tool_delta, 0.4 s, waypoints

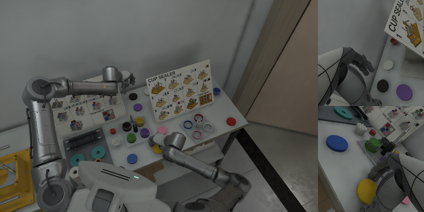R -17 1188 558, -1 100 0, -78 -1 63, 66, tips 12 10 134, 25 92 135, 7 92 135, -11 43 71. L -188 999 861, 0 100 0, -40 0 -92, 65, tips 12 -10 134, 25 -91 135, 7 -91 135, -11 -43 71. Base. Camera 1203, -1 81 59, 100 1 0

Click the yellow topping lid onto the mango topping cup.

R500500503500498500483t501505500i500494500m500495500r500500500 L499500500500500499499t500500500i500500500m500500500r500500499 B500500500
